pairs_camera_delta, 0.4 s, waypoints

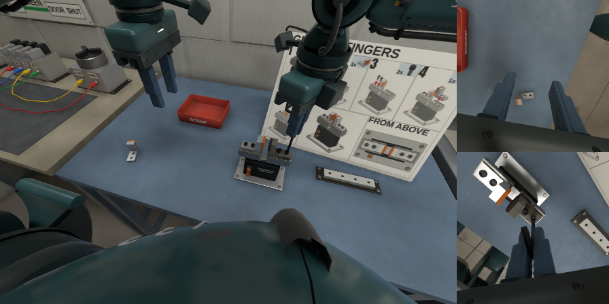R 132 -46 363, 0 65 76, 77 -49 41, 5. L -122 -113 351, 0 65 76, -30 73 -62, 42. Base. Head 17 50. Camera 1280, 0 -64 -76

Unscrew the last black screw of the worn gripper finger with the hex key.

R: position x=+2 y=-1 z=+1 rotation rx=+0.0 ry=+35.0 rz=+41.6 grip=-5 | L: position x=+0 y=+0 z=+0
